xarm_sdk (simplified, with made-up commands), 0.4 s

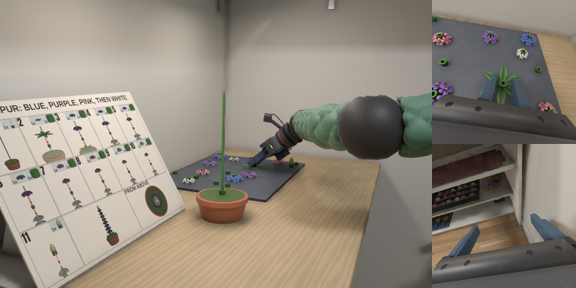R 454 -242 565, 84 0 -54, 0 -100 0, 110. L 996 -39 787, 77 -6 -64, -8 -100 0, 31. Base. Camera 492 1173 1082, 46 -87 -18, -88 -47 1
right.set_servo_cartesian([454.3, -242.4, 564.8, 179.9, -57.2, 0.1])
right.set_gripper_position(850)
left.set_servo_cartesian([995.9, -38.9, 786.8, -179.9, -50.2, -4.9])
left.set_gripper_position(240)
base.move(0.0, 0.0, 0.0)

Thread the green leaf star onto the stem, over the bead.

right.set_servo_cartesian([454.4, -242.3, 564.8, 179.8, -57.2, 0.2])
left.set_servo_cartesian([995.7, -38.6, 787.0, -179.9, -50.2, -4.9])
left.set_gripper_position(93)
base.move(0.1, -0.1, 0.0)
